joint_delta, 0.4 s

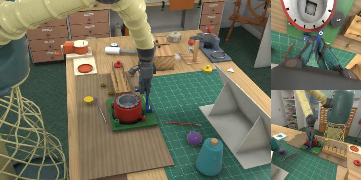R joints 123 36 24 110 -72 -41 61, 681 -281 134, -1 0 -100, 18 98 0, 9. Torso joints 844. Base. Camera 218 -1276 919, 31 75 -58, 92 -38 0

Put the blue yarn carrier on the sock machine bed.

R499500499500499501501513 B500500500
